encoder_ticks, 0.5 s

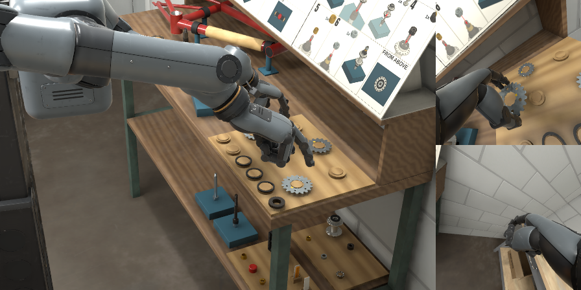R joints 64 147 -75 140 -96 36 -135, 378 -388 363, 9 -3 -100, 94 -34 9, 0, tips 35 77 95, 30 110 121, 6 40 65, -13 38 60. L joints 16 35 -47 105 0 -79 77, 539 167 92, -1 0 -100, -93 -37 1, 81, tips 17 -4 123, 29 -102 124, 6 -102 125, -13 -42 59. Torso joints 793. Base. Camera 53 -1368 1094, 19 81 -56, 97 -22 0
2779,3719,1196,3645,958,2462,517,0,35,77,95,30,110,121,6,40,65,-13,38,60,2226,2452,1513,3246,2044,1150,2925,81,17,-4,123,29,-102,124,6,-102,125,-13,-42,59,793,0,0,2048

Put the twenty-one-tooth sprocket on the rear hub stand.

2779,3719,1197,3646,957,2462,518,0,35,77,94,29,110,120,6,40,65,-13,38,60,2172,2594,1564,3353,2151,1275,2770,67,17,-12,124,29,-97,125,6,-99,125,-13,-41,59,793,0,0,2048
